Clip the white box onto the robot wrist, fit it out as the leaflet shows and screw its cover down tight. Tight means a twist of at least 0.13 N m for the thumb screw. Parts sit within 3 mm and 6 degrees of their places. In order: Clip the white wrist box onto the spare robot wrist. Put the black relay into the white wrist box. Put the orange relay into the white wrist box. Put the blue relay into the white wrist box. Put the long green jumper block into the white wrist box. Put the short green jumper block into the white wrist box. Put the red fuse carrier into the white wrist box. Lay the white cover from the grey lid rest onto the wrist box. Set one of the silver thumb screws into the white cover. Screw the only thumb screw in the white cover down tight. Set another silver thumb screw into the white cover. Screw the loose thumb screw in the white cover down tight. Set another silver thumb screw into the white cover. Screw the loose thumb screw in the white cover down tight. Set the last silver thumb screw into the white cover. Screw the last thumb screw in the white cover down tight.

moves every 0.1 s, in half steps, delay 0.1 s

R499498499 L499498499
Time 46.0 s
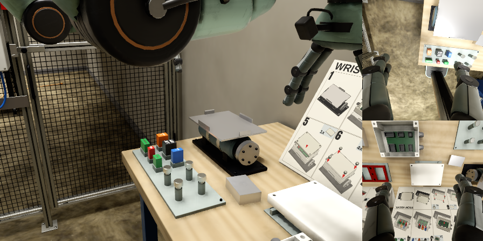C520 R554532357501600501454500589126t500425646i512574647m488574647e487497320 L489534463500600500544500410126t500575645i512426647m488426647e422502428

Rt500498499i500503499m500503499
Rt500490494i500510495m500510495
Rt500481487i500520488m500520488
Rt500477483i500524484m500524484
Rt500482485i500520486m500520486
hold
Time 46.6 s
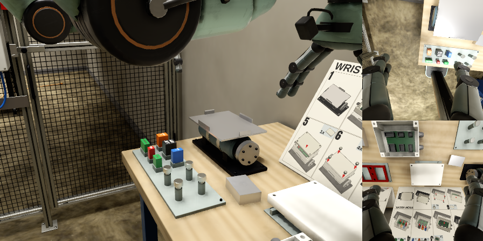C520 R554532357501600501454500589126t500403630i512597633m488597633e487497320 L489534463500600500544500410126t500575645i512426647m488426647e422502428

hold
hold
R497498497
R496500496500504500500
R495502491500508500500
R493506487500514500500
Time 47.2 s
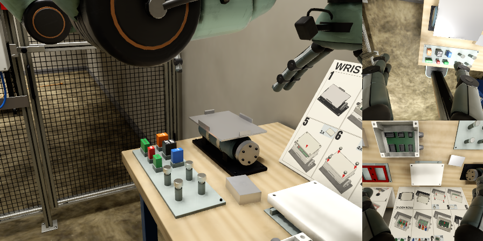C520 R554533357501600501456500590126t500399626i512602629m488602629e487497319 L489534463500600500544500410126t500575645i512426647m488426647e422502428

R492510483500522500500
R491512479500528500500
R489514474500530500500
R488514473500532500500
R489512474501532499500
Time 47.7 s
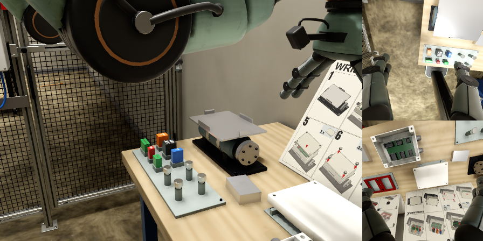C520 R552536351501600500478500598126t500399626i512602629m488602629e484501315 L489534463500600500544500410126t500575645i512426647m488426647e422502428

R489514474500532500500
R489514477500532500500
R488514476500532500500
R488512473500532500500
R486514474500532500500
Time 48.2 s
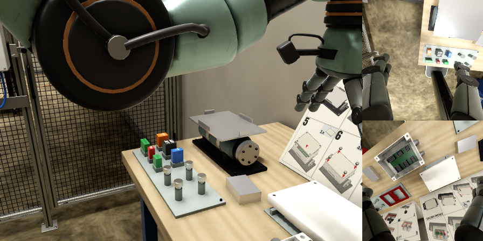C520 R550540345501600500510500600126t500399626i512602629m488602629e481505309 L489534463500600500544500410126t500575645i512426647m488426647e422502428

R488514476500532500500
R488514473500532500500
R489514474500532500500
R488516476500532500500
R489514474500532500500
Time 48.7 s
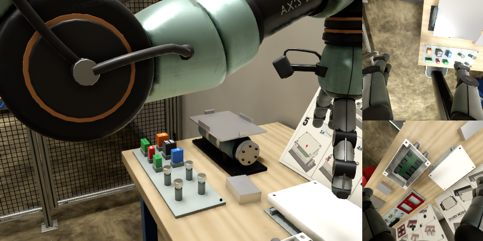C520 R547545338501600500540500592126t500399626i512602629m488602629e477508302 L489534463500600500544500410126t500575645i512426647m488426647e422502428

R488514476500532500500
R489514477500530500500
R489514474500532500500
R489514474500532500500
R489514477500532500500
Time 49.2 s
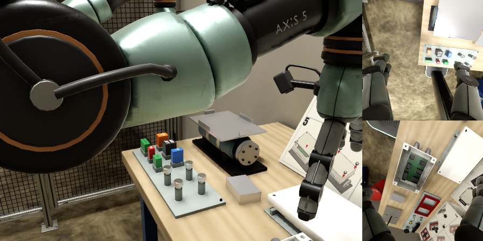C520 R545549331501600500566500575126t500399626i512602629m488602629e474510296 L489534463500600500544500410126t500575645i512426647m488426647e422502428

R491512476500532500500
R488514476500532500500
R488514476501532499500
R488514479500528500500
R490510481500524500500
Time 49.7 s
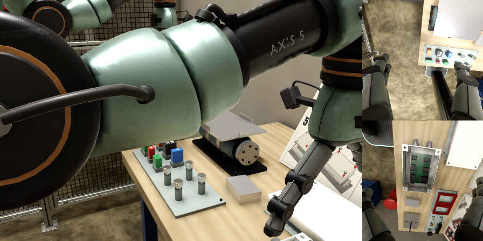C520 R542553325501600499585499552126t500399626i512602629m488602629e471511289 L489534463500600500544500410126t500575645i512426647m488426647e422502428

R493506487500518500500
R496502493500510500500
R497500497500504500500
hold
hold
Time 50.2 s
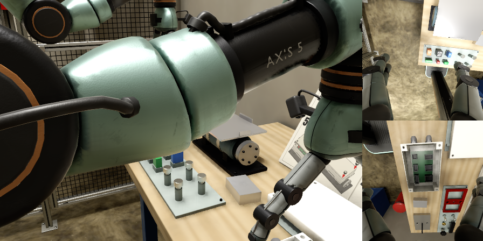C520 R541555323501600499591500542126t500399626i512602629m488602629e471512287 L489534463500600500544500410126t500575645i512426647m488426647e422502428

hold
hold
R497498497
R496496499
R496496499
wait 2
R499504499t500504504i500495503m500495503
R499514499t500512510i500487508m500487508
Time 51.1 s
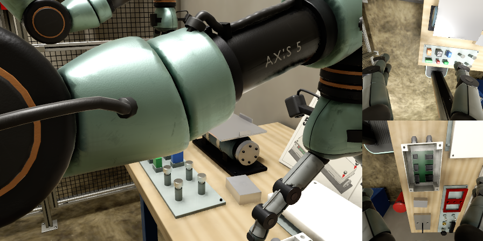C520 R541555323501600499591499542126t500399626i512602629m488602629e470512287 L489534463500600500544500410126t500575645i512426647m488426647e422502428

R499526499t500512510i500487508m500487508
R500536497t500506504i500495503m500495503
R497544497t500500501i500499501m500499501
R499548499t500503502i500495503m500495503
R500552500t500515508i500485507m500485507
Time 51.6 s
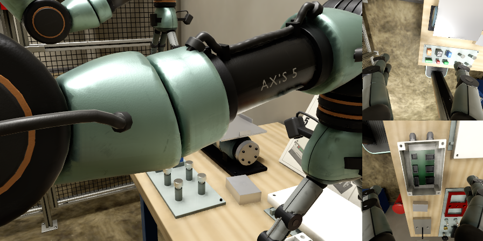C520 R541565322501600499591500542126t500408634i512591636m488591636e469512288 L489534463500600500544500410126t500575645i512426647m488426647e422502428

R501552499t500502501i500497502m500497502
R499554499t500509505i500493504m500493504
R497552500t500494497i500506497m500506497
R500546500
R500538500t500494497
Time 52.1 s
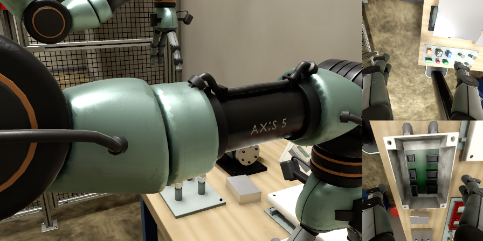C520 R541578322501600499591500542126t500417640i512582641m488582641e469512289 L489534463500600500544500410126t500575645i512426647m488426647e422502428

R499526499
R499516499
hold
R499500499
R499498499
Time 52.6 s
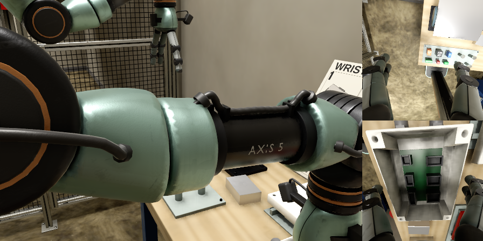C520 R542585322501600499591500542126t500411637i512587638m488587638e470512291 L489534463500600500544500410126t500575645i512426647m488426647e422502428

hold
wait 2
R497496497t500508506i500493505m500493505
R497494497t500512508i500490507m500490507
Rt500513508i500489507m500489507
R497496500t500513504i500488505m500488505
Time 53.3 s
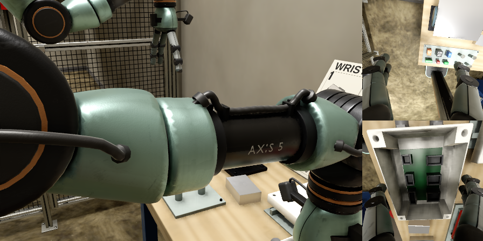C520 R542585322501600499591500542126t500421644i512580643m488580643e469512290 L489534463500600500544500410126t500575645i512426647m488426647e422502428

Rt500510502i500488503m500488503
Rt500499499i500490502m500490502
R499498499t500498500i500494503m500494503
Rt500515505i500485505m500485505
Rt500534507i500475506m500475506
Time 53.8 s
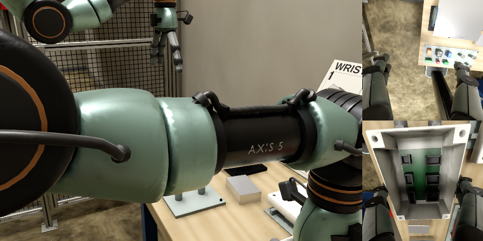C520 R542585322501600499591499542126t500424644i512570647m488570647e469512290 L489534463500600500544500410126t500575645i512426647m488426647e422502428

Rt500539507i500472505m500472505
Rt500542507i500467503m500467503
Rt500541506i500466503m500466503
Rt500540506 L499498499
R499494499m500467503
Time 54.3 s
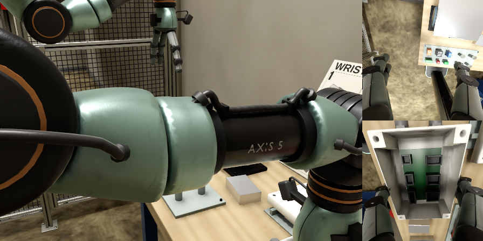C520 R542585322501600499591500542125t500427645i512569646m488569646e470512290 L489534463500600500544500410126t500575645i512426647m488426647e422502428

R499488499
R500476500
R497464500
R496454504
R497448508
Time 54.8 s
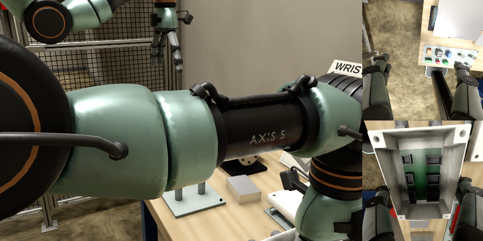C520 R541578322501600499591499542125t500427645i512569646m488569646e469512289 L489534463500600500544500410126t500575645i512426647m488426647e422502428

R498446516
R498448524
R498452538
R498458549
R496462554
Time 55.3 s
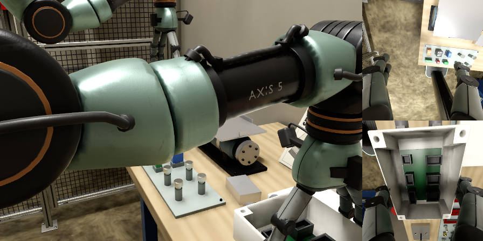C520 R541566331501600499591499542125t500427645i512569646m488569646e469512296 L489534463500600500544500410126t500575645i512426647m488426647e422502428

R496464557
R499466562
R499470562
R502474562
R502480559
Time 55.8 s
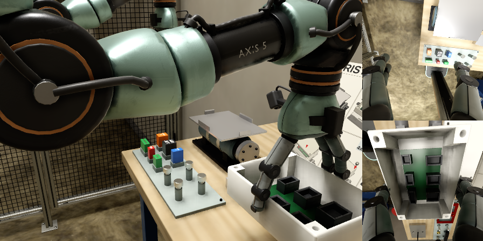C520 R541558346501600499591500542125t500427645i512569646m488569646e470510307 L489534463500600500544500410126t500575645i512426647m488426647e422502428

R500482564
R500486564501502499500
R502488565
R504488565
R504488565
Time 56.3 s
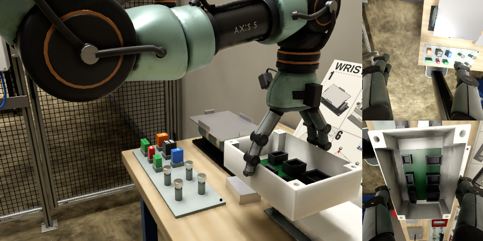C520 R542555366501600499591499541125t500427645i512569646m488569646e474502324 L489534463500600500544500410126t500575645i512426647m488426647e422502427

R502490551
R498492524
hold
Rt500541506i500468503
hold
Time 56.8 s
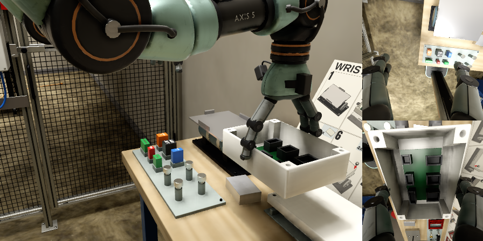C520 R543554373501600499591499541125t500427645i512569646m488569646e475499328 L489534463500600500544499410126t500575645i512426647m488426647e422502428

hold
hold
R500496497
R500496492 B500501501
R500496486500502500500 B501502502
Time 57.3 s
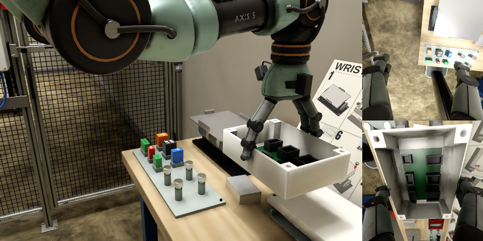C520 R543554373501600499591499541125t500428645i512569646m488569646e476499328 L489534463500600500544500410126t500575645i512426647m488426647e422502428

R500496483 B501503504
R502496482500502500500 B501504505
R503496477500502500500 B501506506
R503496472500504500500 B501507507
R505496468500504500500 B501507508
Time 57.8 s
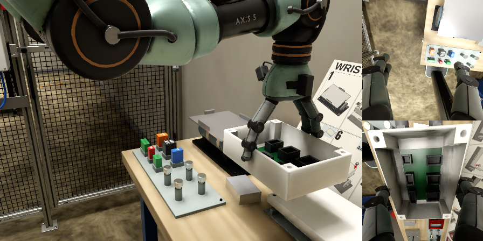C520 R543554372501600499591499541125t500428645i512569646m488569646e475501328 L485534467500600500546500411126t500575645i512426647m488426647e420502431

R506496463500504500500 B502508510
R508496459500504500500 B502509511
R509496455500504500500 B502510511
R509496452500504500500 B503511512
R510496446500506500500 B503512514
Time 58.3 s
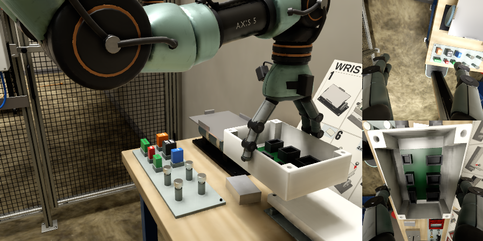C520 R543554372501600499591499541125t500428645i512569646m488569646e476504329 L478534476500600500550500413126t500575645i512426647m488426647e414502437

R511496445500506500500 B503513515
R510496441500506500500 B503513515
R511496439500506500500 B503513516
R511496437500506500500 B502514516
R513496435500508500500 B503515517
